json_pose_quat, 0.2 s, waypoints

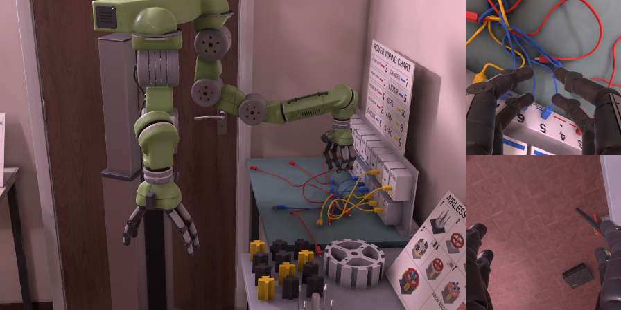R 297 -618 265, 0 0 -100, 100 7 0, 126, tips 18 -74 147, 18 74 147, -18 74 147, -18 -74 147. L 514 302 123, 0 1 -100, -84 55 0, 22, tips 19 19 147, 18 -19 147, -18 -19 147, -18 19 146. Base. Camera 847 -1629 918, -33 87 -37, 93 36 1
{"right": {"position": [0.297, -0.618, 0.265], "rotation": [0.001, -0.682, -0.732, 0.000], "gripper": 0.126, "thumb": [0.018, -0.074, 0.147], "index": [0.018, 0.074, 0.147], "middle": [-0.018, 0.074, 0.147], "ring": [-0.018, -0.074, 0.147]}, "left": {"position": [0.514, 0.302, 0.123], "rotation": [0.004, -0.475, 0.880, 0.003], "gripper": 0.022, "thumb": [0.019, 0.019, 0.147], "index": [0.018, -0.019, 0.147], "middle": [-0.018, -0.019, 0.147], "ring": [-0.018, 0.019, 0.146]}, "base": [0.000, 0.000, 0.000]}

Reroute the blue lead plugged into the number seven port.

{"left": {"position": [0.529, 0.297, 0.119], "rotation": [0.007, -0.405, 0.914, 0.003], "ring": [-0.018, 0.018, 0.147]}}
